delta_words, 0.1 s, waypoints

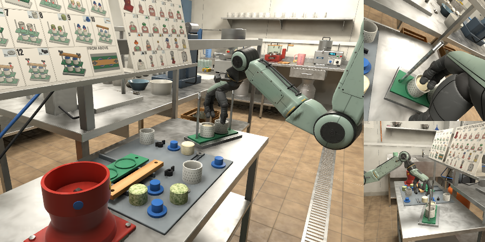R 146 303 989, 4 100 1, -44 1 90, 66, tips 20 13 149, 31 98 150, 9 98 150, -14 49 78. Base. Camera 442, 1 31 95, 100 -4 0

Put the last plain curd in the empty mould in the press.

R left 24 down 7 near 35 cw 5 tipright 2 open 1t500500500i500500500m500500500r500500502 B500500500
